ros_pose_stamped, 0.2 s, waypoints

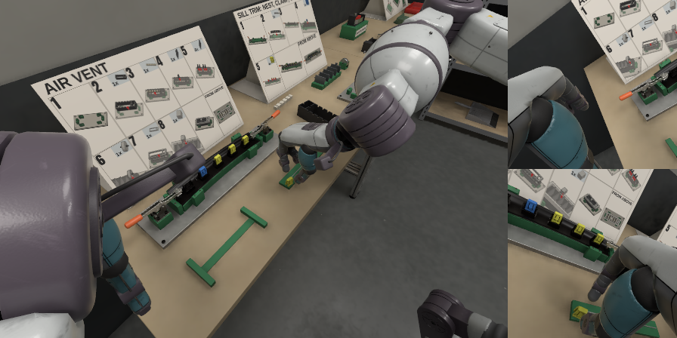R 609 135 50, 8 -1 -100, 99 -11 8, 9, tips 21 37 153, 23 79 155, 8 54 93. L 580 531 184, 0 0 -100, -99 -17 0, 83, tips 21 14 152, 22 -126 154, 9 -54 93. Camera 353 483 493, 52 -46 -72, -66 -75 0
right_pose: {position: {x: 0.6088, y: 0.1354, z: 0.0501}, orientation: {x: 0.745, y: 0.666, z: 0.027, w: 0.029}}
right_gripper: {position: 0.0092}
right_thumb: {thumb_x: 0.0209, thumb_y: 0.0371, thumb_z: 0.1529}
right_index: {index_x: 0.0234, index_y: 0.0791, index_z: 0.1550}
right_middle: {middle_x: 0.0084, middle_y: 0.0543, middle_z: 0.0928}
left_pose: {position: {x: 0.5800, y: 0.5307, z: 0.1843}, orientation: {x: -0.765, y: 0.645, z: 0.000, w: 0.000}}
left_gripper: {position: 0.0833}
left_thumb: {thumb_x: 0.0211, thumb_y: 0.0136, thumb_z: 0.1519}
left_index: {index_x: 0.0216, index_y: -0.1262, index_z: 0.1539}
left_middle: {middle_x: 0.0085, middle_y: -0.0540, middle_z: 0.0928}

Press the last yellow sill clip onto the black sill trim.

right_pose: {position: {x: 0.6089, y: 0.1414, z: 0.0373}, orientation: {x: 0.743, y: 0.668, z: 0.027, w: 0.026}}
right_gripper: {position: 0.0095}
right_thumb: {thumb_x: 0.0210, thumb_y: 0.0370, thumb_z: 0.1529}
right_index: {index_x: 0.0231, index_y: 0.0788, index_z: 0.1550}
right_middle: {middle_x: 0.0083, middle_y: 0.0544, middle_z: 0.0930}
left_pose: {position: {x: 0.5801, y: 0.5313, z: 0.1838}, orientation: {x: -0.765, y: 0.645, z: 0.000, w: 0.000}}
left_gripper: {position: 0.0832}
left_thumb: {thumb_x: 0.0212, thumb_y: 0.0134, thumb_z: 0.1522}
left_index: {index_x: 0.0214, index_y: -0.1289, index_z: 0.1528}
left_middle: {middle_x: 0.0085, middle_y: -0.0540, middle_z: 0.0925}
